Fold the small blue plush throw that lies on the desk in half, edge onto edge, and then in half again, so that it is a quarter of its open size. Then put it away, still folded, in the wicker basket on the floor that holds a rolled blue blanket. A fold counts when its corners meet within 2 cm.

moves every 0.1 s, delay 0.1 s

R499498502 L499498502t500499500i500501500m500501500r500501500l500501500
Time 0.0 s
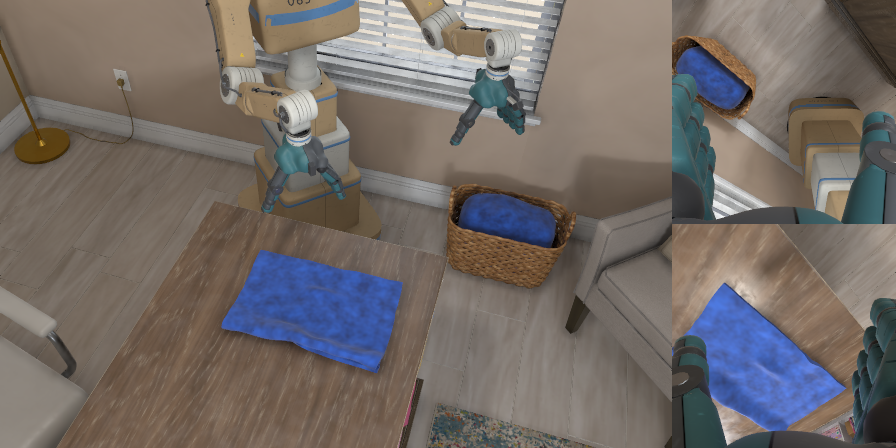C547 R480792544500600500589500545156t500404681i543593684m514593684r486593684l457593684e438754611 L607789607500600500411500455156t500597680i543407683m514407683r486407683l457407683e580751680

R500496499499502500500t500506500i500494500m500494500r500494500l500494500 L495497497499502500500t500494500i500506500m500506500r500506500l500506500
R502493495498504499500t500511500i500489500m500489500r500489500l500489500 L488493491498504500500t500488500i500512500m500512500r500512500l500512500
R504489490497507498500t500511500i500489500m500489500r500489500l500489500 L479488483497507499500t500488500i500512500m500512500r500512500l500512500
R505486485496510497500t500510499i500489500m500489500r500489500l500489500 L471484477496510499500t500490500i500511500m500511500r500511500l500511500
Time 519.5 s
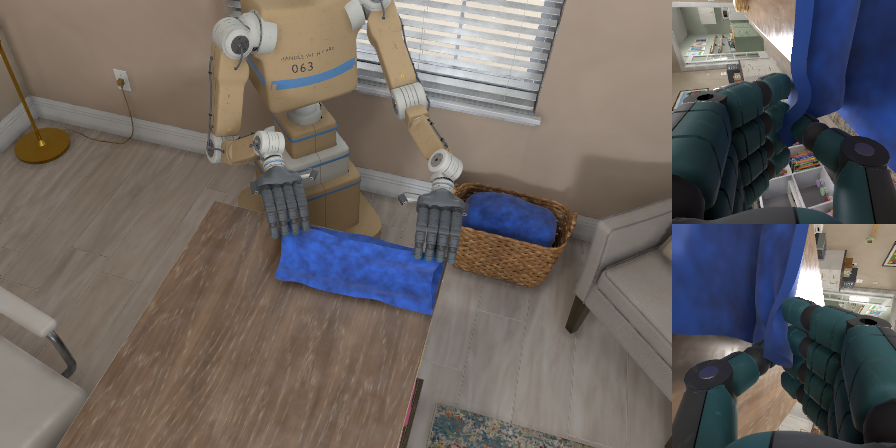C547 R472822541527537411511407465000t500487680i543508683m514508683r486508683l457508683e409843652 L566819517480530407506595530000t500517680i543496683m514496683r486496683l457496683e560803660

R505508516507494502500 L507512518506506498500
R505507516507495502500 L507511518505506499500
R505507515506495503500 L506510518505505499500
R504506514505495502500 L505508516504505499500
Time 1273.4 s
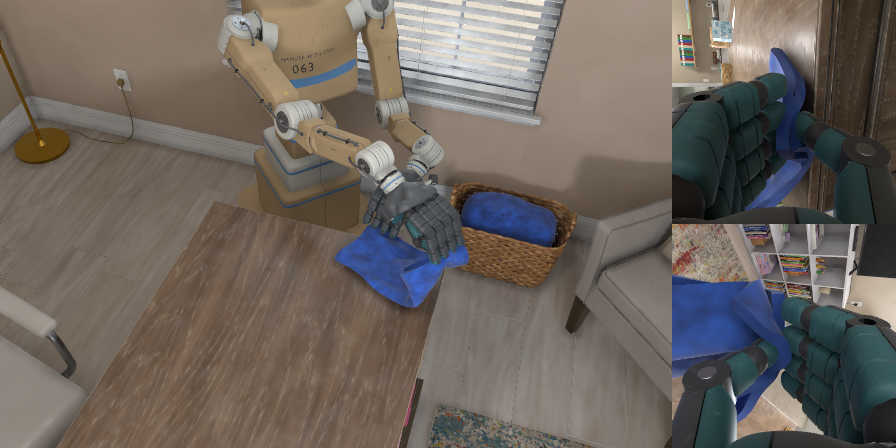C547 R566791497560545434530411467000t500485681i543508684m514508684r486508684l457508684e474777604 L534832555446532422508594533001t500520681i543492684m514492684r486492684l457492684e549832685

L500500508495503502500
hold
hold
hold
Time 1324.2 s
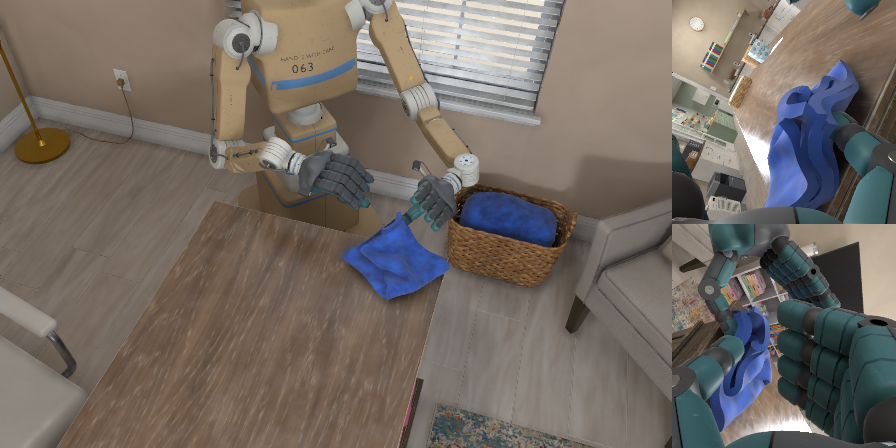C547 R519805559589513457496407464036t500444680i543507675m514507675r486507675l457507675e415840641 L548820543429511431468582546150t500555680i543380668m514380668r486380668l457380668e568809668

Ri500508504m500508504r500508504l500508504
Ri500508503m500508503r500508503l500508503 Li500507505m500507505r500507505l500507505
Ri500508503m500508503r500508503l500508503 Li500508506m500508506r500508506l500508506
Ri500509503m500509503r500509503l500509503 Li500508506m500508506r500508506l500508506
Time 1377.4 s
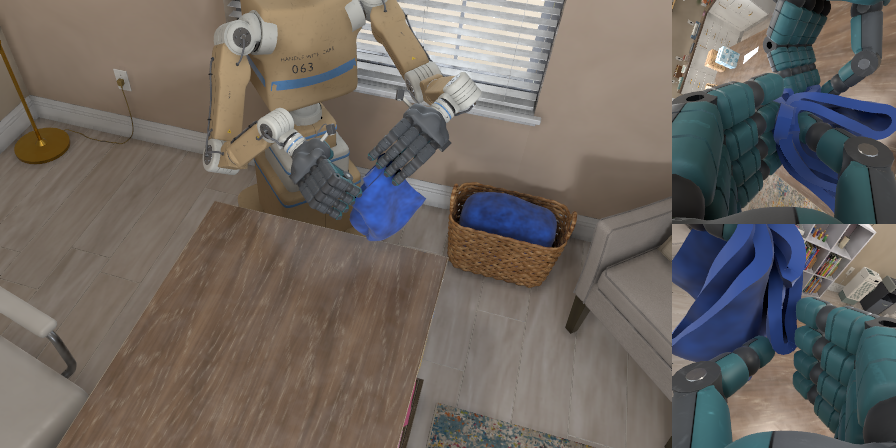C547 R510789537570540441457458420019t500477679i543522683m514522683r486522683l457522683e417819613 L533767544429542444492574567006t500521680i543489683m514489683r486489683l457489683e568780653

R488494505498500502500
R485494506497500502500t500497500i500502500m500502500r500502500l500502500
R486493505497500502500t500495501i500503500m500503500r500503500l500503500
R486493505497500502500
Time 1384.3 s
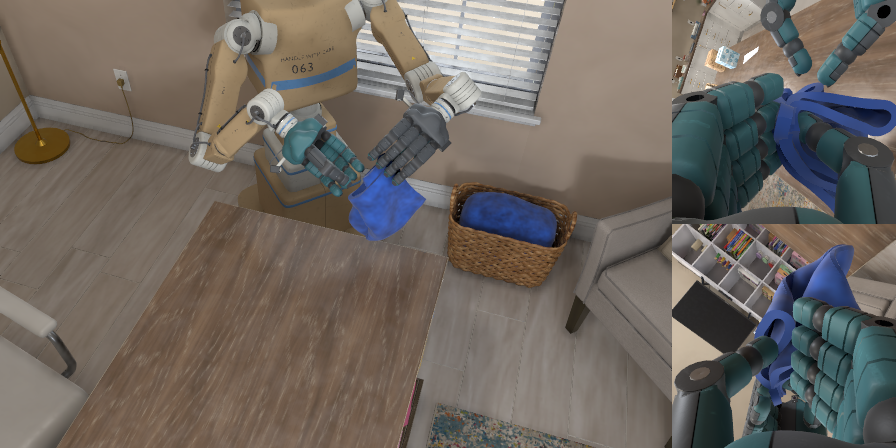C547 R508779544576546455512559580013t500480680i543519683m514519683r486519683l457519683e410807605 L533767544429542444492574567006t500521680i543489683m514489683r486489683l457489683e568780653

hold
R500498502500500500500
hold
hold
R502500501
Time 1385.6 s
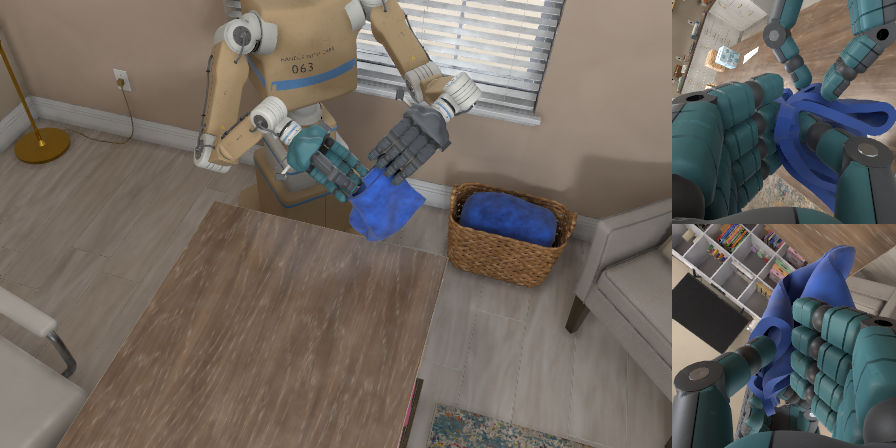C547 R511783543577546456511559580015t500478680i543519683m514519683r486519683l457519683e414810606 L533767544429542444492574567006t500521680i543489683m514489683r486489683l457489683e568780653

R504502501
R504502500
R503502500
R504501500
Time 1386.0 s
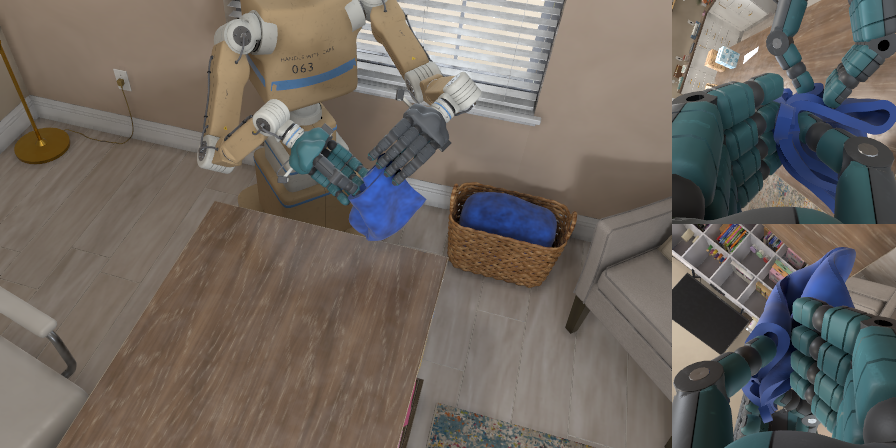C547 R513785542577546456511559580015t500478680i543519683m514519683r486519683l457519683e416812607 L533767544429542444492574567006t500521680i543489683m514489683r486489683l457489683e568780653

R504502500
R504502500
R503502500
hold
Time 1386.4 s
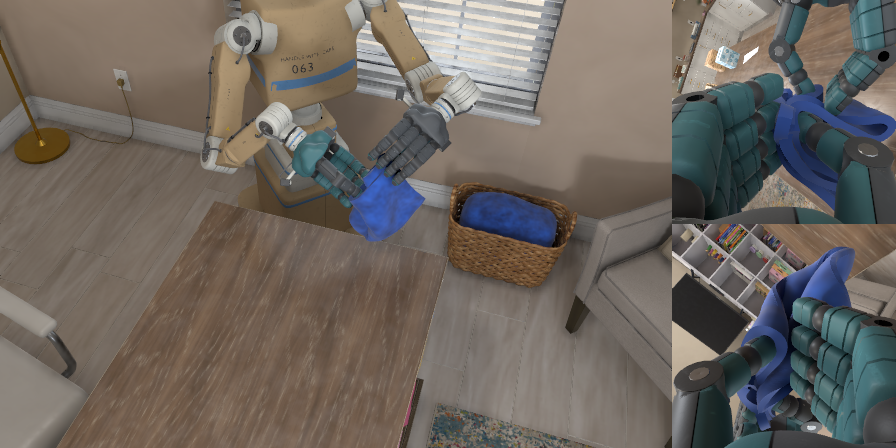C547 R515786542577546456511559580015t500478680i543519683m514519683r486519683l457519683e418813608 L533767544429542444492574567006t500521680i543489683m514489683r486489683l457489683e568780653

hold
hold
hold
hold
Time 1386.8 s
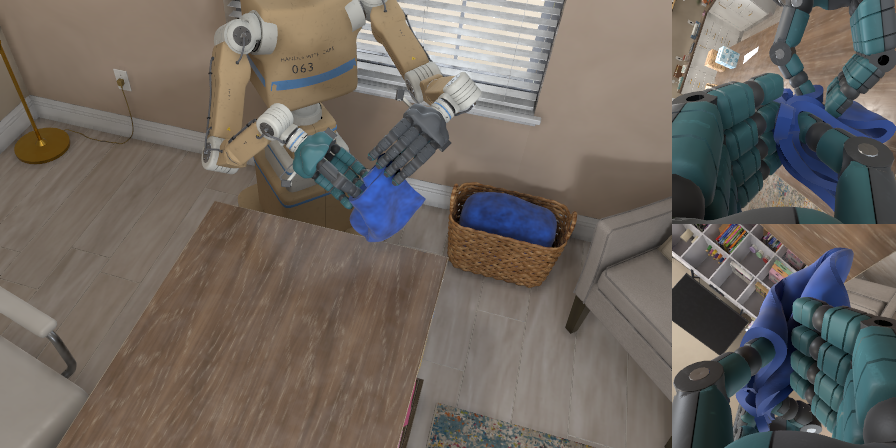C547 R515787542577546456511559580015t500478680i543519683m514519683r486519683l457519683e418813608 L533767544429542444492574567006t500521680i543489683m514489683r486489683l457489683e568780653

hold
hold
R501499501
R502500501
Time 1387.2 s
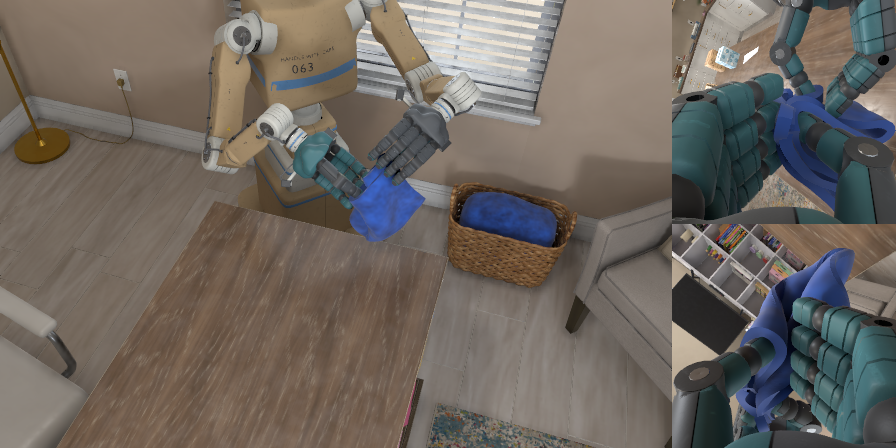C547 R515787541577546456511559580015t500478680i543519683m514519683r486519683l457519683e418813608 L533767544429542444492574567006t500521680i543489683m514489683r486489683l457489683e568780653

R502500501
R502500501
hold
hold
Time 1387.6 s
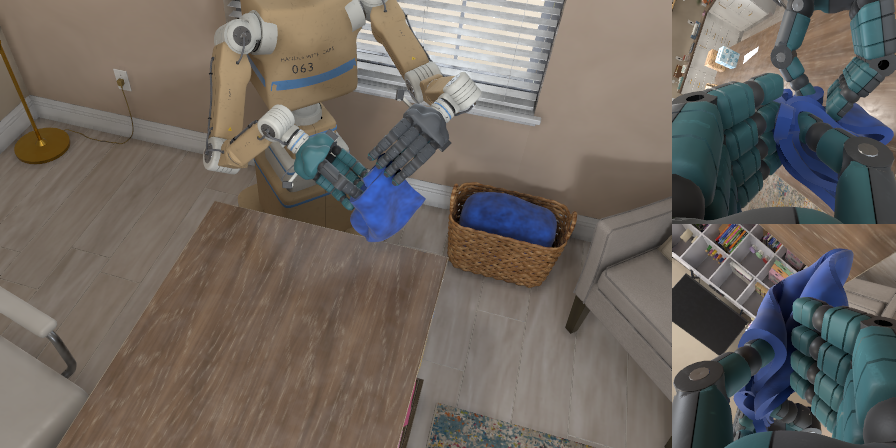C547 R516788541577546456511559580015t500478680i543519683m514519683r486519683l457519683e419814608 L533767544429542444492574567006t500521680i543489683m514489683r486489683l457489683e568780653

hold
Rt500504500i500496500m500496500r500496500l500496500
Rt500505500
Ri500495500m500495500r500495500l500495500
Rt500505500i500495500m500495500r500495500l500495500
Rt500505500i500495500m500495500r500495500l500495500
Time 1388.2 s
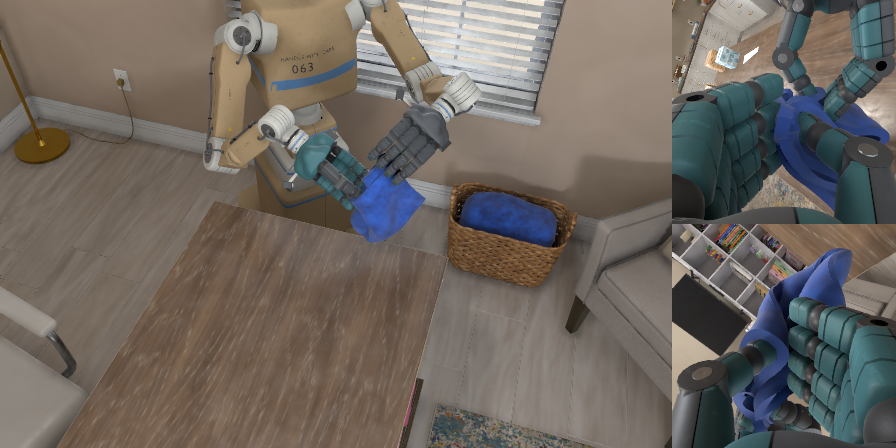C547 R515788541577546456511559580007t500482680i543514683m514514683r486514683l457514683e419814608 L533767544429542444492574567006t500521680i543489683m514489683r486489683l457489683e568780653

Rt500505500i500495500m500495500r500495500l500495500
Rt500505500i500495500m500495500r500495500l500495500
Rt500505500i500495500m500495500r500495500l500495500
Rt500501500i500495500m500495500r500495500l500495500
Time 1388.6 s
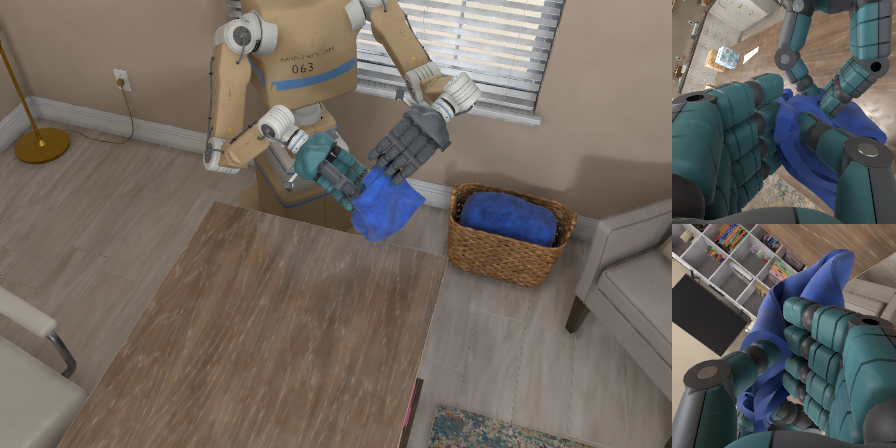C547 R515788541577546456511559580000t500485682i543509684m514509684r486509684l457509684e419814608 L533767544429542444492574567006t500521680i543489683m514489683r486489683l457489683e568780653

Ri500494499m500494499r500494499l500494499
Rt500507498i500497499m500497499r500497499l500497499
Rt500512496i500496498m500496498r500496498l500496498
Rt500516493i500495497m500495497r500495497l500495497
hold
Rt500514494
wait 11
R500500502496498502500
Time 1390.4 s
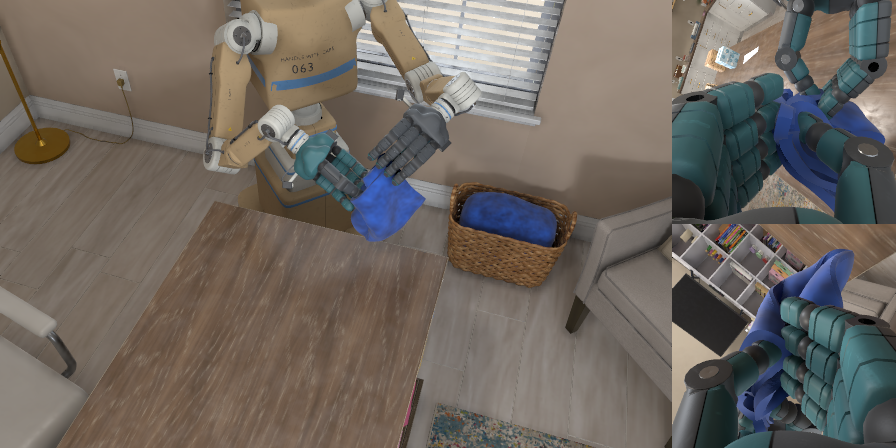C547 R515788541577546456511559580000t500486681i543507684m514507684r486507684l457507684e419814608 L533767544429542444492574567006t500521680i543489683m514489683r486489683l457489683e568780653

R499502503493497503500
R499503503492497504500
R499502503492497504500
R499502503492496503500
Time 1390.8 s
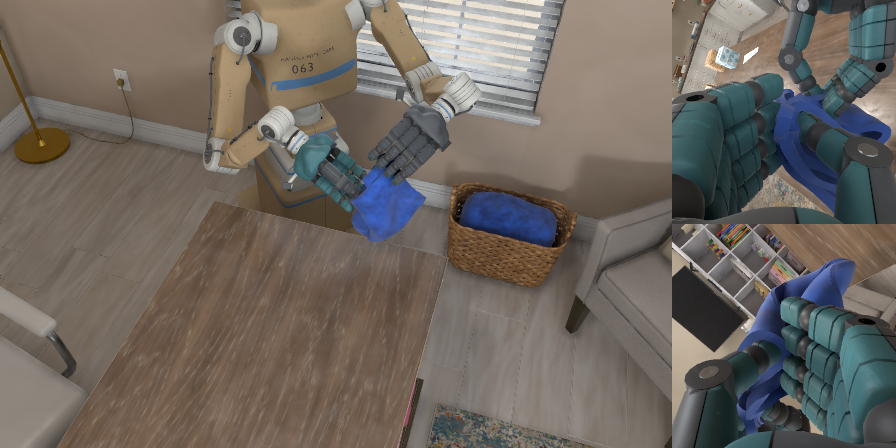C547 R515789542576545454504567574000t500486681i543507684m514507684r486507684l457507684e419816610 L533767544429542444492574567006t500521680i543489683m514489683r486489683l457489683e568780653

R499503503492496503500
R499503503492497504500
R500503504493497504500
R500502504493497504500
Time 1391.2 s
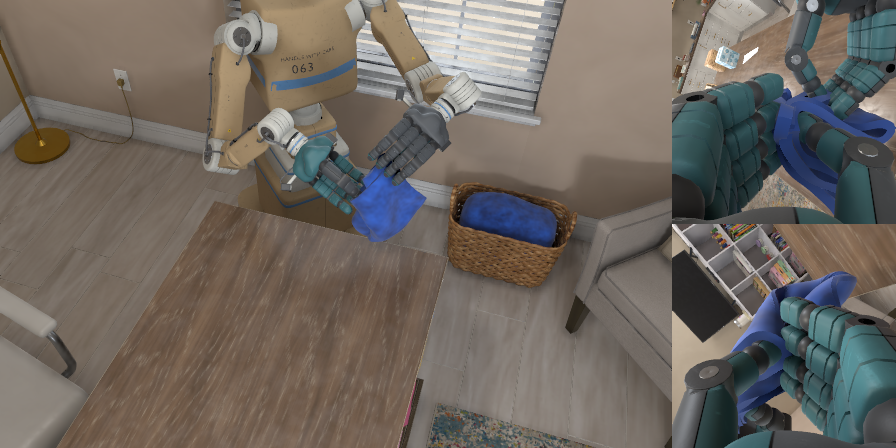C547 R515791542576544453497576565000t500486681i543507684m514507684r486507684l457507684e418818612 L533767544429542444492574567006t500521680i543489683m514489683r486489683l457489683e568780653

R499502503492497504500
R499502503492497503500
R499502503492497503500
R499501503492497504500
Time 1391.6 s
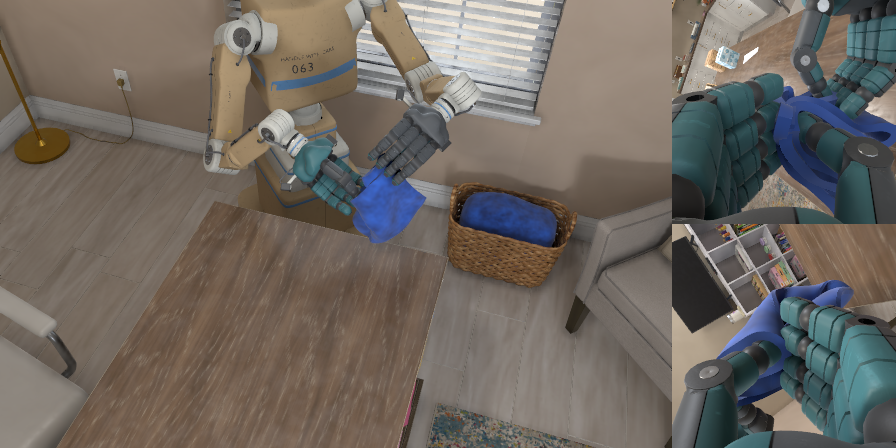C547 R514793543576543452489582556000t500486681i543507684m514507684r486507684l457507684e417820614 L533767544429542444492574567006t500521680i543489683m514489683r486489683l457489683e568780653

R499501503492497504500
R499501503492497504500
R499501503492498504500
R500501503492498504500
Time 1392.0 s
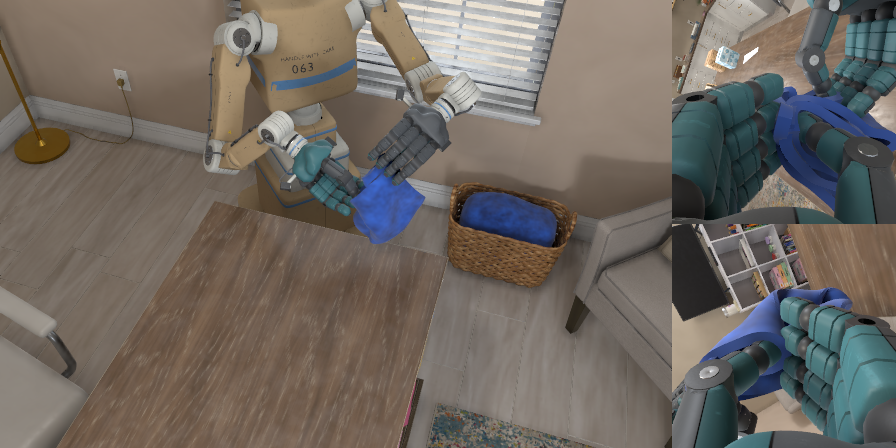C547 R514794544576542450482588545000t500486681i543507684m514507684r486507684l457507683e417822616 L533767544429542444492574567006t500521680i543489683m514489683r486489683l457489683e568780653

R500502503493497504500
R499501503493498504500
R499499503495499502500
hold
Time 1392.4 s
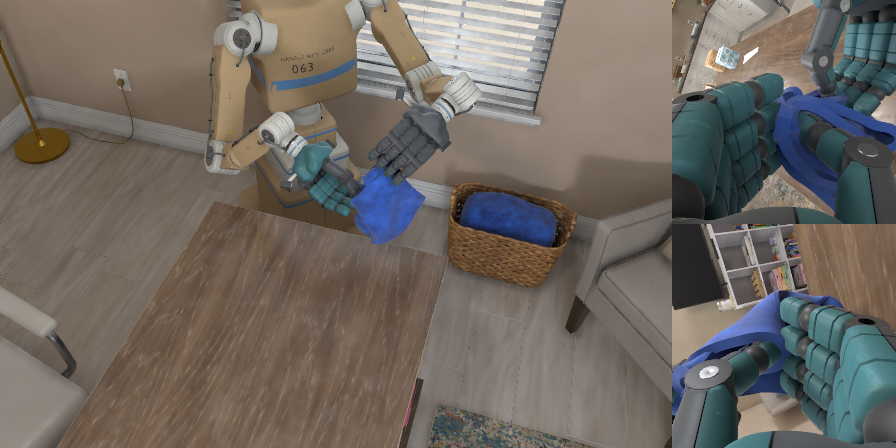C547 R513795545575540448475591535000t500486681i543507683m514507684r486507683l457507683e417824618 L533767544429542444492574567006t500521680i543489683m514489683r486489683l457489683e568780653

hold
hold
R500498501
hold
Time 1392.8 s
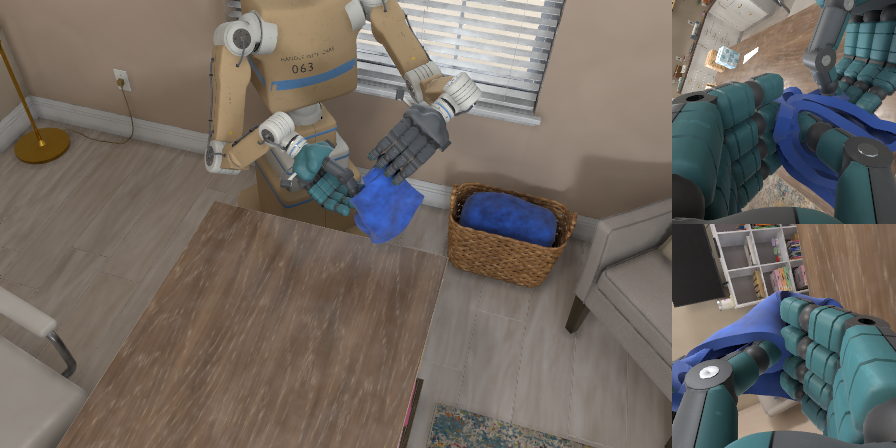C547 R513795545575540448475591534000t500486681i543507683m514507684r486507683l457507683e417824618 L533767544429542444492574567006t500521680i543489683m514489683r486489683l457489683e568780653

hold
hold
hold
hold
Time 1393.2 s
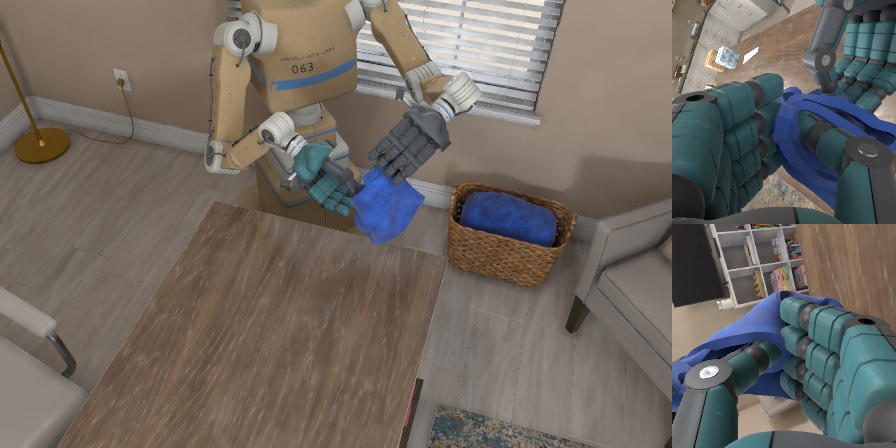C547 R513795545575540448475591534000t500486681i543507683m514507684r486507683l457507683e417824618 L533767544429542444492574567006t500521680i543489683m514489683r486489683l457489683e568780653

hold
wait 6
R500499504499502501500
R500500506499504501500
R501499508499505501500
